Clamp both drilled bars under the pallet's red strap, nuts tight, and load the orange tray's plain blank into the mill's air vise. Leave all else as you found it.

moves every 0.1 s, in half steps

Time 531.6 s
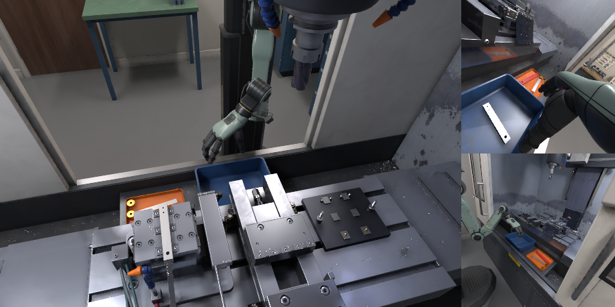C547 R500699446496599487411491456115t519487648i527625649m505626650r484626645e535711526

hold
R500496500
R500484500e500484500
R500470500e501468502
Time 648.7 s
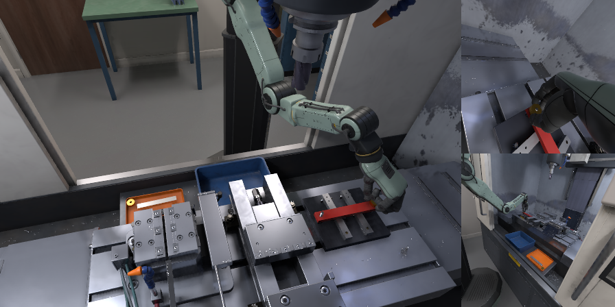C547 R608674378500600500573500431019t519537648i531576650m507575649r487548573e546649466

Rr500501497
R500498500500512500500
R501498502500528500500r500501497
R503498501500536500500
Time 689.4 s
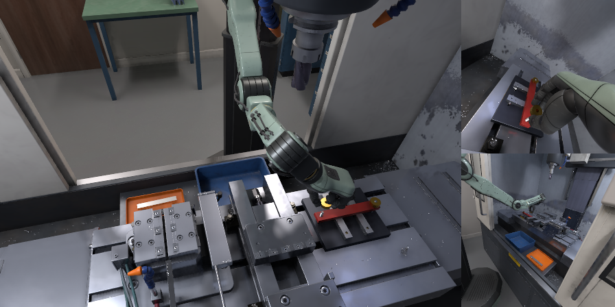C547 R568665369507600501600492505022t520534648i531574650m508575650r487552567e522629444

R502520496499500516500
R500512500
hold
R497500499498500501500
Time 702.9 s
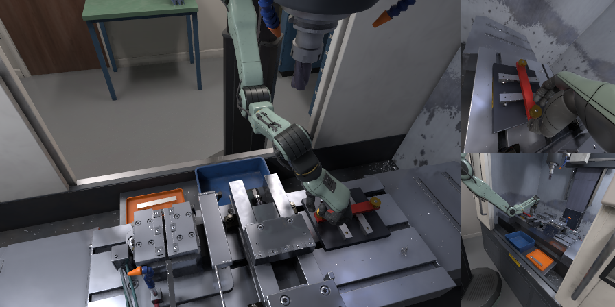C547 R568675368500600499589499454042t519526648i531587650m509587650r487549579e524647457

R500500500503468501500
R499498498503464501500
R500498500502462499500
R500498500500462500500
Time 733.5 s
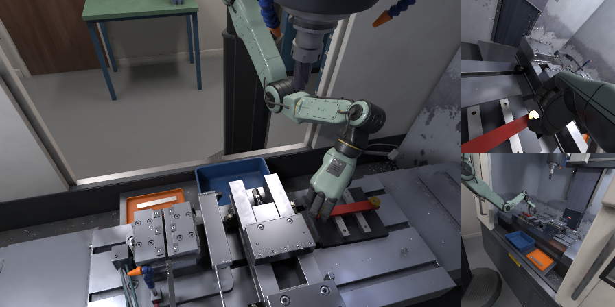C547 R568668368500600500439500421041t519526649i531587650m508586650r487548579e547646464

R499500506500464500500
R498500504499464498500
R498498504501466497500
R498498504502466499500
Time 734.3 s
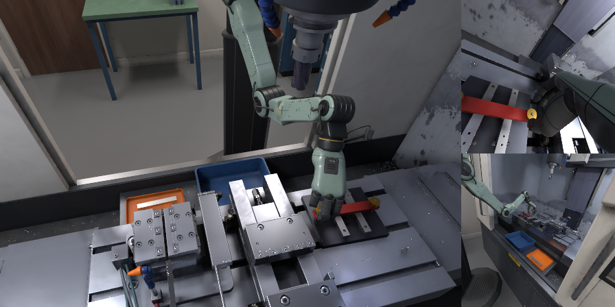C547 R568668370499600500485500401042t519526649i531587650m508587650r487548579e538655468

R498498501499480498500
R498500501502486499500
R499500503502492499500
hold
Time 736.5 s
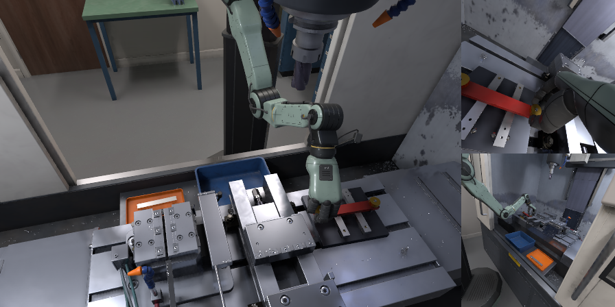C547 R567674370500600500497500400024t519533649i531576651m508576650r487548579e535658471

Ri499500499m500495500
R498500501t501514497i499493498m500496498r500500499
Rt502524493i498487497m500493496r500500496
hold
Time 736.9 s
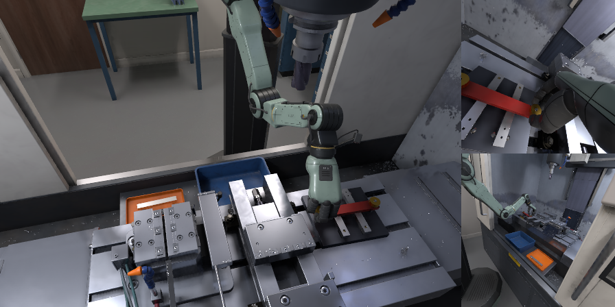C547 R567675370500600500497500400021t520535649i531576650m508574649r487548577e535658471

Rt502524492i498487496m499491496r500500496
R500498500500508500500t502526491i498485495m499490495r500500497
R500498500500524500500t502529490i497483495m499488495r500500497
R500498500500534500500t502526491i497485495m500490495r500501497
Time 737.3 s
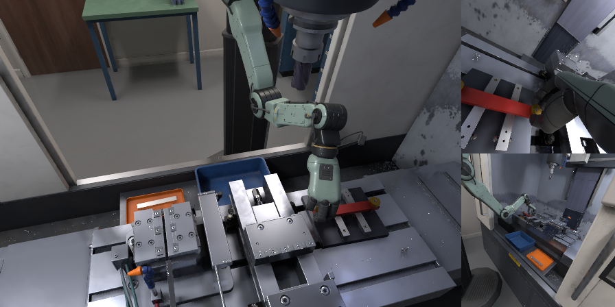C547 R567675370501600500488500401019t519536648i532575650m508574649r487548573e536658471

R498498501501538502500t503523493i497487496m500491497r500501497
R498500501501538502500t505523493m500491496r500501497
R497500502501538502500t507526491i497487495m499488495r500501497
R497498502500530500500t510529490i497486495m499486494
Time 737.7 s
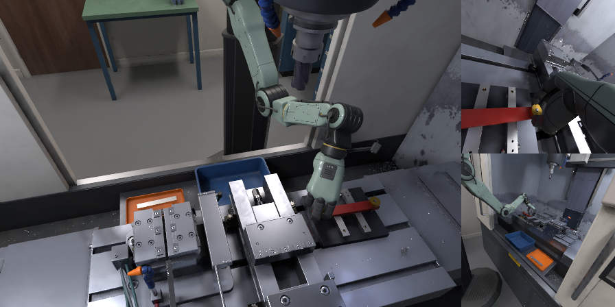C547 R567675370501600500458500409019t513537648i531574650m508575649r487550569e541655469

Rt512531488i497484494m499484493r500501498
R497498502501504502500r500502499
hold
Rt513531488
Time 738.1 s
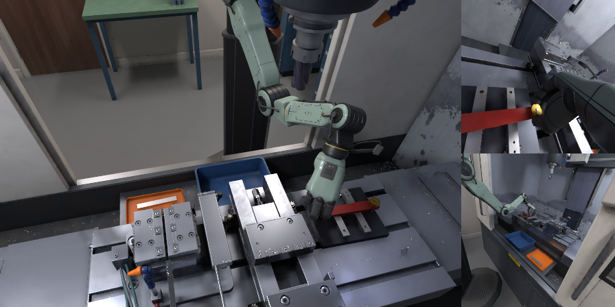C547 R567675370500600500455500411018t514537648i532574650m507574649r487552568e542654469

R497498502500510500500
R497498502500526500500t514531489i496483494
R497498502500536500500
R497498502501540502500
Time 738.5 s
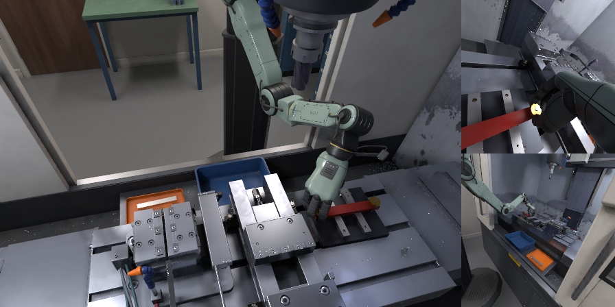C547 R567675371500600499438500421016t514538648i533575650m507572648r487552568e544652468

R498498501501530502500t516531488i495482493m500488494
R502498499500514500500i495480492m500492496
R504498499
hold
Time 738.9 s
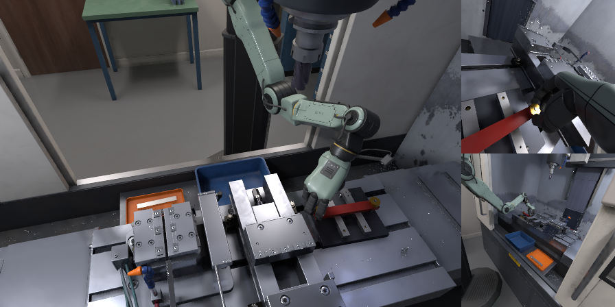C547 R566675371500600500431500428015t514538647i533576650m507569647r487552568e546649467

Rt517531488i495479492m500494497
Rt509516496i497489497m500497499
Rt499500500i500499500m500499500
Rt500499500i500501500m500500499
Rm500500499
Rt501500500i500501500m500501500
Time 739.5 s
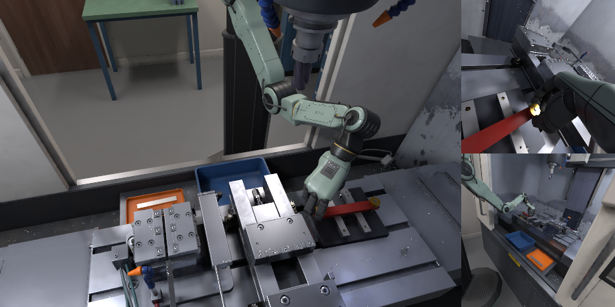C547 R566675371500600500431500428019t513536648i533577651m507570647r487552568e546649466

R504498499t501499500m500501500
R502498499t502495499i500504499m500505500r500500501
Rt504491500i499508499m501512501r500498505
Rt505491501i498508499m501516502r500497508
Rt504495501i498504500m501510502r500497508
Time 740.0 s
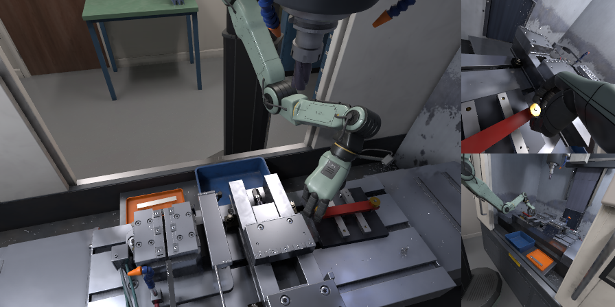C547 R567674371500600500431500428037t517528648i532585650m508583649r487550572e546649466

Rt502499501i499500500m500503501r500499506
Rr500500504
R500500500500496500500
R500500500500492500500m500499500
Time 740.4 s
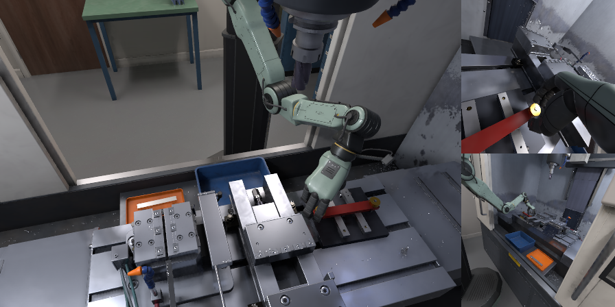C547 R567674371500600500432500427040t519527649i531585650m508586650r487549579e546649466

R500500500500486500500
R500498500500482500500
R500498500500482500500
R500500500500482500500
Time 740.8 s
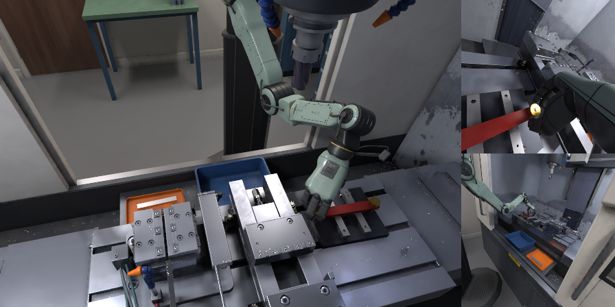C547 R567674371500600500440500420039t519527649i531585650m508585649r487549579e545651468

R498490501500482500500
R499470503500482500500
R501462512493484497500
R505468528481488494500
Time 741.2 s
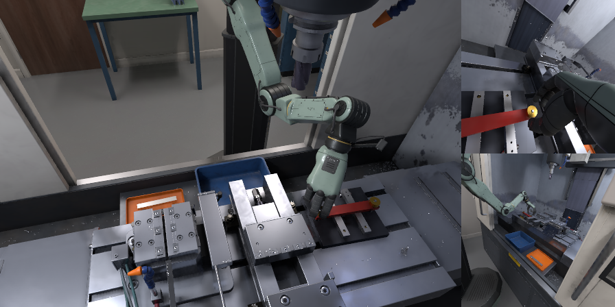C547 R567669372500600498453498412039t519527649i531585650m508585649r487549579e543654469

R508478543474490491500
R508480550469492490500
R508482550468494488500
R506486547472496488500
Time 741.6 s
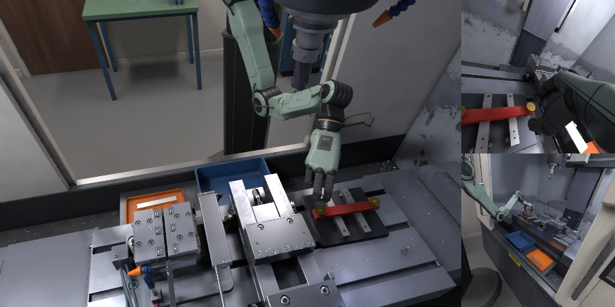C547 R569664381508596475458481411039t519527649i531585650m508585649r487549579e539666483

R503490537478498489500
R504494527483498492500
R503496515489498495500
R502498506
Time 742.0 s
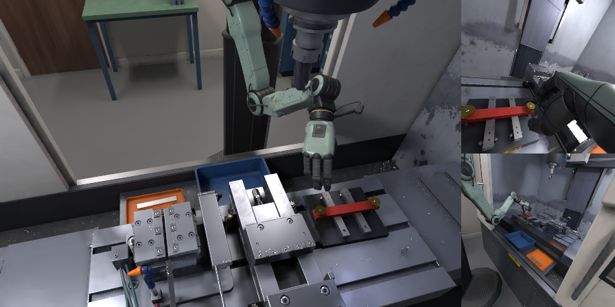C547 R570662386514592463458472414039t519527649i531585650m508585649r487549579e535672493

hold
hold
hold
Rt500496501i499506502m500496498
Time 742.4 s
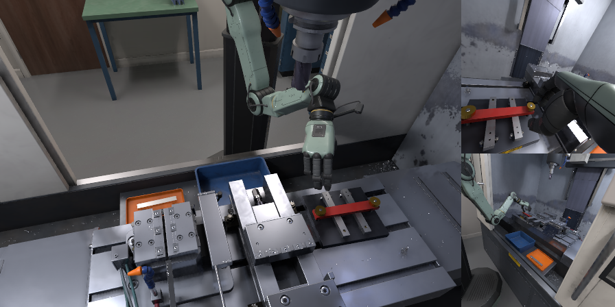C547 R570661387515591462458471414039t519527649i531585650m508585649r487549579e535673493

Rt500484502i496519503m498480485
Rt501472501i494527501m499470463
Rt501467498i491529497m500474453
Rt501475497i493521496m501489464
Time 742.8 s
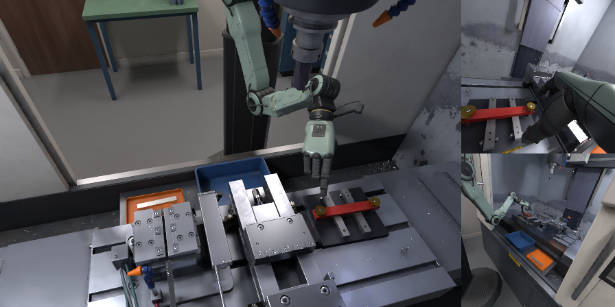C547 R570661387515591462458471414071t520495650i523618650m507553605r487549579e535673493

Rt500487497i495511497m501498479
Rm501500490
hold
Rm500500498
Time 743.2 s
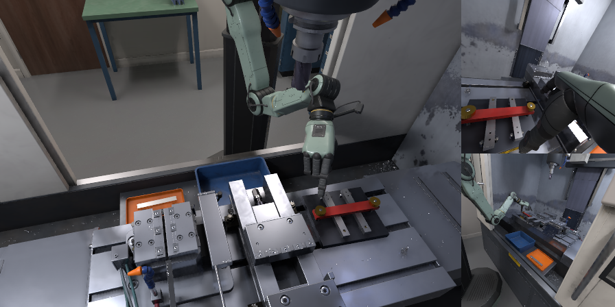C547 R570661387515591462458471414082t519487647i520625648m508552590r487549579e535673493

R498500508497500499500t500508501i500492501
R493500525493498500500t500511501i500489501
R483500546486494500500t500513501i500488501
R471502564480490499500t500511500i500490500
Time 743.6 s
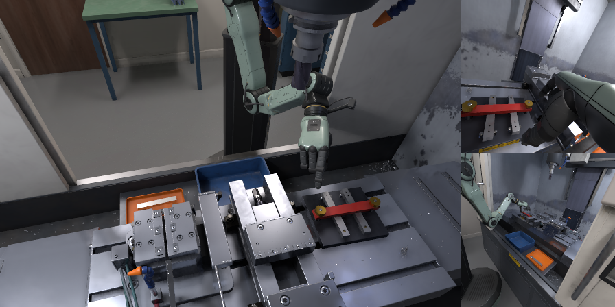C547 R568661394516588456461464415063t520500649i520612650m508552590r487549579e532676500

R452508572478488500500t500511500i500490500
R429512566481488504500t500506500i500494500
R413516553487488509500t500502500i500499500
R405520534495488513500t500507500i500493500m500500499
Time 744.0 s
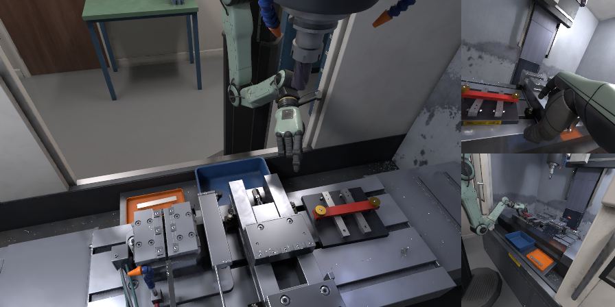C547 R552664407517583447471453417052t520508649i520605650m508552590r487549579e516684521

R400522520500488517500t500501500i500498500m500500499
R399524512501490519500t500501500i500498500
R398522507501490519500t500499500m500500501
R398520507502492520500t500501500
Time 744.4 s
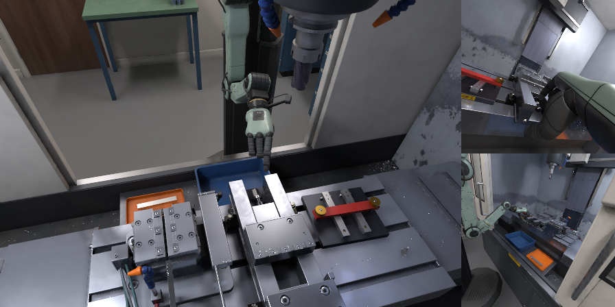C547 R532668410511585448484450415048t520510649i520601650m508552589r487549579e509685533

R398522507504492519500
R402524506502492518500
R404524505501492516500
R406528504503492515500
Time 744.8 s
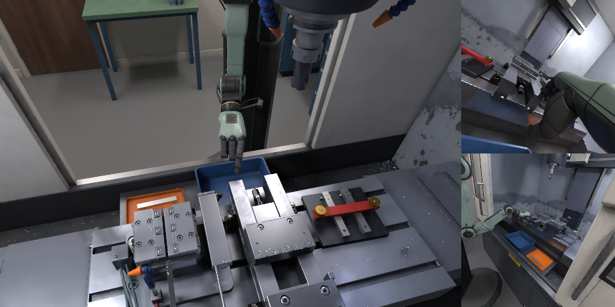C547 R507674412502587451498451413047t520511649i520601650m508552590r487549579e509685538

R403532504505492514500
R403536504505490511500
R403538501507490510500
R405542500508492509500
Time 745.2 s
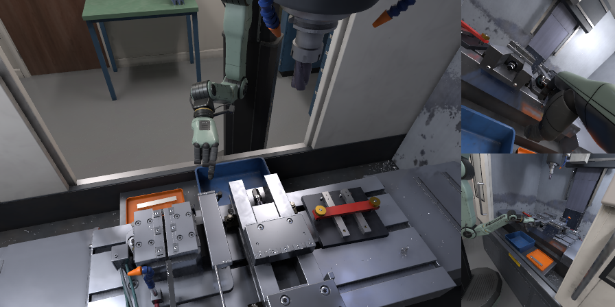C547 R485683413499589455509455411047t520511649i520601650m508552590r487549579e509685535

R404544498509492506500
R406550497511490505500
R408552498511490502500
R410554496514492500500
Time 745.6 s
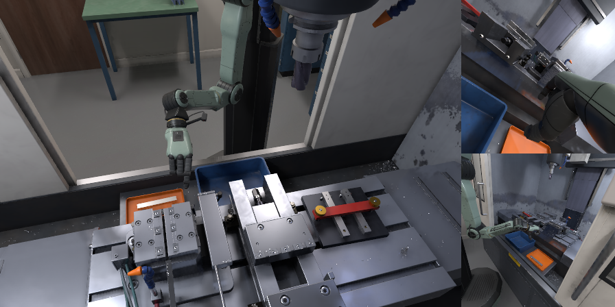C547 R464694413501592462517462409047t520511649i520601650m508552590r487549579e503685526

R410558496516492499500
R412558495514490500500
R413560494514490500500
R418564493517492500500
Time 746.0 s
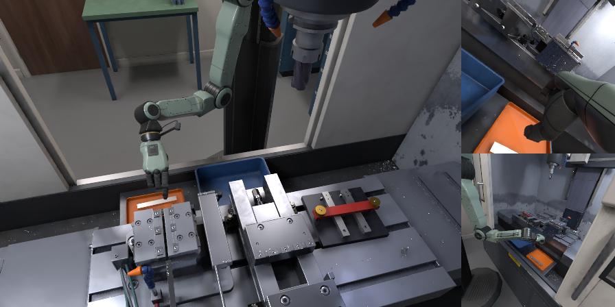C547 R444708412505596473523472407047t520511649i520601650m508552590r487549579e490682516

R429568496520494501500
R452572497522496504500
R472570498523498506500
R489554498519500506500
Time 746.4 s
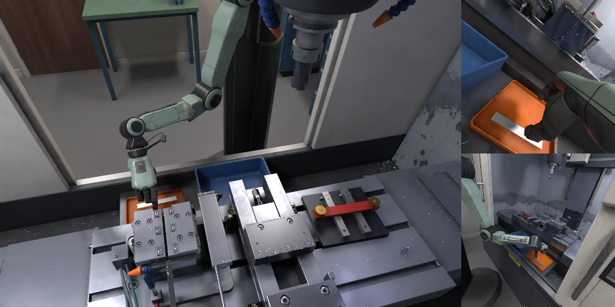C547 R435724413504599489527488404047t520511649i520601650m508552590r487549579e481677507

R499534498512500506500
R503516501
R501504502501500502500
hold
hold
